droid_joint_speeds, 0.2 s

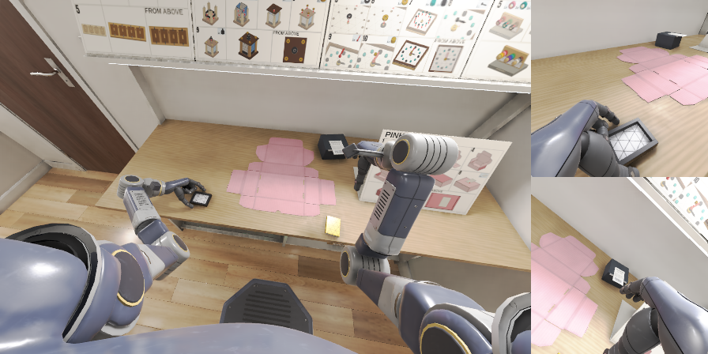R joints 4 32 -1 118 2 -110 -1, 479 -210 1044, 5 0 -100, 100 0 5, 96, tips 15 -12 123, 21 106 124, 4 106 125, -13 107 122, -28 104 102. L joints 38 29 14 55 42 -96 -53, 452 355 794, -16 -58 -80, -97 26 0, 50, tips 16 -3 125, 15 -92 126, 6 -45 66, -10 -42 58, -22 -40 53. Torso joints 620. Base. Camera 106 11 1472, 59 8 -81, 14 -99 0

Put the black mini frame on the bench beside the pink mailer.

[0.00, 0.00, 0.00, 0.00, 0.00, 0.00, 0.00, 0.00, 0.000, 0.000, 0.000, 0.000, 0.000, 0.000, 0.000, 0.000, 0.000, 0.000, 0.000, 0.000, 0.000, 0.000, 0.000, 0.00, 0.00, 0.00, 0.00, 0.00, 0.00, 0.00, 0.37, 0.000, 0.014, -0.002, 0.001, 0.006, 0.003, 0.000, 0.003, 0.014, 0.000, 0.001, 0.006, 0.002, 0.005, 0.014, 0.000, 0.000, 0.000, 0.00]
